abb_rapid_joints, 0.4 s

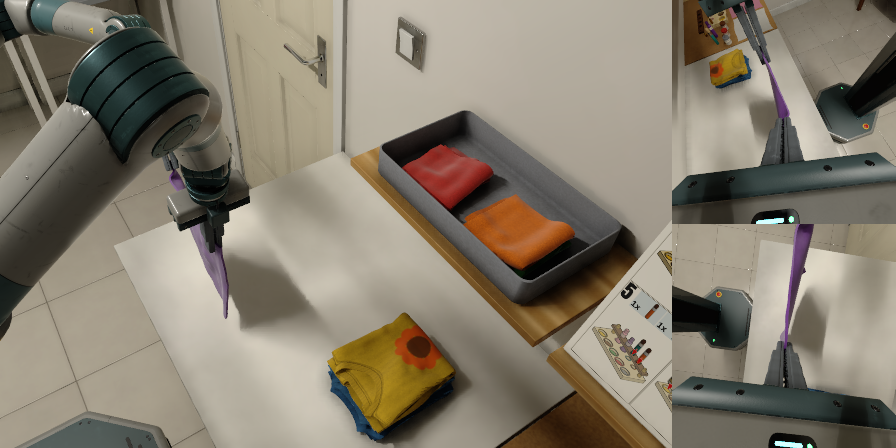R joints 135 11 -146 120 -45 27 -31, 501 -54 288, -1 21 -98, 100 0 -1, 3. L joints 90 57 -86 118 -67 65 -46, 509 153 328, -7 -57 -82, -98 21 -7, 3. Torso joints 782. Base. Camera 297 -793 1115, 37 58 -73, 84 -54 0
T_ROB_R: MoveAbsJ [134.9,11.3,-146.3,119.8,-45.2,26.9,-30.9], vmax, fine, tool0;
T_ROB_R: g_MoveTo 3.0;
T_ROB_L: MoveAbsJ [90.0,56.6,-85.8,118.1,-66.8,65.2,-46.0], vmax, fine, tool0;
T_ROB_L: g_MoveTo 2.6;
Set_torso [781.9];
Set_base [0.0,0.0,0.0];

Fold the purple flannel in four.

T_ROB_R: MoveAbsJ [136.3,7.8,-144.0,118.0,-48.8,35.8,-24.1], vmax, fine, tool0;
T_ROB_R: g_MoveTo 0.2;
T_ROB_L: MoveAbsJ [87.7,59.4,-86.8,121.3,-69.3,58.3,-37.5], vmax, fine, tool0;
T_ROB_L: g_MoveTo 0.0;
Set_base [0.0,0.1,0.0];
